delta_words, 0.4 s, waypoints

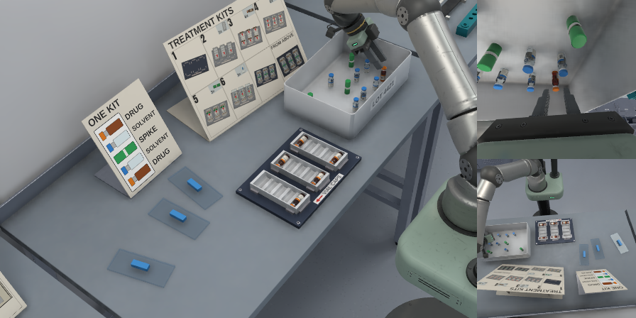R 342 1241 1562, 57 79 -25, 40 0 92, 28. Camera 1312, -4 72 69, 100 6 0

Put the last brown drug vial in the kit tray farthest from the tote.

R left 1 down 33 near 2 tipaway 0
